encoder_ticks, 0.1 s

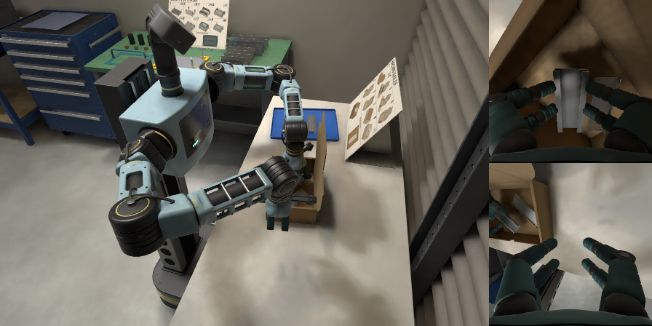R joints 118 59 -113 111 -64 77 -54, 434 -191 978, -5 26 -97, 18 -95 -26, 36, tips 18 -26 131, 19 26 131, -19 26 131, -19 -26 131. L joints 77 37 -90 110 -102 86 40, 416 98 836, -1 0 -100, 83 -55 -1, 33, tips 19 25 111, 19 -25 111, -19 -25 111, -19 25 111. Torso joints 649. Base. Camera 559 -737 1687, -27 69 -67, 95 32 -6
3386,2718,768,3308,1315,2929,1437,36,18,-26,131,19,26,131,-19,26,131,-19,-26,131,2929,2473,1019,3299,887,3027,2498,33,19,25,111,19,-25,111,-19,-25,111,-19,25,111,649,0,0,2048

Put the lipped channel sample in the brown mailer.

3385,2718,768,3308,1315,2929,1437,35,18,-26,131,19,26,131,-19,26,131,-19,-26,131,2893,2468,994,3280,843,2986,2494,19,19,12,103,19,-4,98,-19,-4,98,-19,4,98,649,0,0,2048
